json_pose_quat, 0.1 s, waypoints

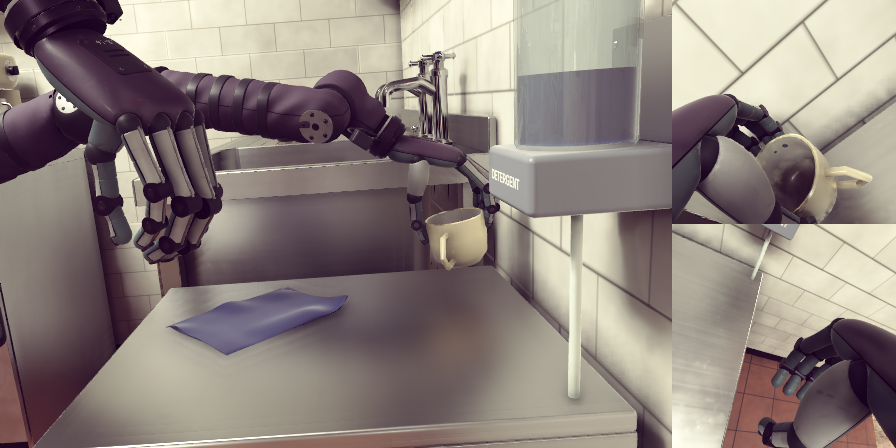R 601 -243 192, -15 13 -98, 93 -31 -18, 32, tips 15 18 140, 21 66 141, 4 65 141, -13 66 136, -27 69 121. L 916 130 93, 23 -1 -97, -97 7 -23, 75, tips 14 0 140, 21 -89 140, 4 -91 140, -13 -86 136, -28 -88 121. Camera 751 -675 281, -1 98 -21, 100 -1 -7
{"right": {"position": [0.601, -0.243, 0.192], "rotation": [0.095, -0.809, -0.580, 0.023], "gripper": 0.032, "thumb": [0.015, 0.018, 0.140], "index": [0.021, 0.066, 0.141], "middle": [0.004, 0.065, 0.141], "ring": [-0.013, 0.066, 0.136], "little": [-0.027, 0.069, 0.121]}, "left": {"position": [0.916, 0.130, 0.093], "rotation": [0.080, -0.678, 0.726, -0.085], "gripper": 0.075, "thumb": [0.014, 0.000, 0.140], "index": [0.021, -0.089, 0.140], "middle": [0.004, -0.091, 0.140], "ring": [-0.013, -0.086, 0.136], "little": [-0.028, -0.088, 0.121]}}

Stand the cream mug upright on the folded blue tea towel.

{"right": {"position": [0.601, -0.244, 0.193], "middle": [0.004, 0.066, 0.141], "little": [-0.028, 0.069, 0.121]}, "left": {"position": [0.917, 0.129, 0.097], "gripper": 0.061, "thumb": [0.015, -0.016, 0.140], "index": [0.021, -0.078, 0.139], "middle": [0.004, -0.085, 0.140], "ring": [-0.013, -0.083, 0.136], "little": [-0.028, -0.086, 0.121]}}
